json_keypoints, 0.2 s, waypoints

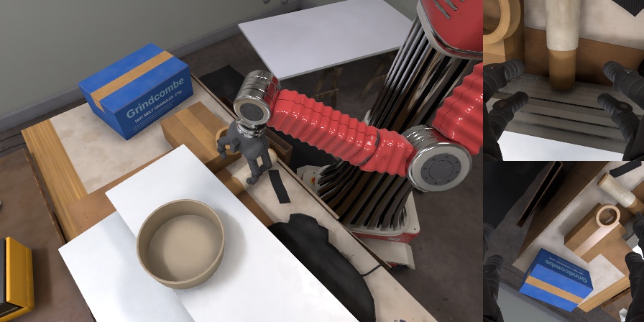R 469 54 462, 0 0 -100, 0 100 0, 126, tips 18 -74 147, 18 74 147, -18 74 147, -18 -74 147. L 508 333 158, 13 -8 -99, -79 59 -15, 74, tips 18 45 147, 18 -45 147, -18 -45 147, -18 45 147. Camera 445 760 761, 9 -58 -81, -99 -14 0
{"right": {"points": [468.9, 54.4, 582.0, 468.8, -18.7, 462.0, 468.7, 127.4, 461.9], "thumb": [18.4, -73.8, 146.7], "index": [18.4, 73.6, 146.7], "middle": [-18.4, 73.6, 146.7], "ring": [-18.4, -73.6, 146.7]}, "left": {"points": [491.9, 342.7, 276.8, 470.8, 360.9, 151.0, 544.9, 305.0, 165.5], "thumb": [18.4, 45.0, 146.9], "index": [18.4, -44.9, 146.6], "middle": [-18.4, -44.9, 146.6], "ring": [-18.4, 44.9, 146.6]}}

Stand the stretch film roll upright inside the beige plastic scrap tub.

{"right": {"points": [468.1, 54.1, 582.2, 468.1, -19.0, 462.2, 468.0, 127.1, 462.2]}, "left": {"points": [492.5, 342.4, 270.9, 471.3, 360.3, 145.2, 545.9, 305.8, 159.6], "thumb": [18.4, 44.9, 146.9], "index": [18.4, -44.6, 146.8], "middle": [-18.4, -44.6, 146.8], "ring": [-18.4, 44.6, 146.8]}}
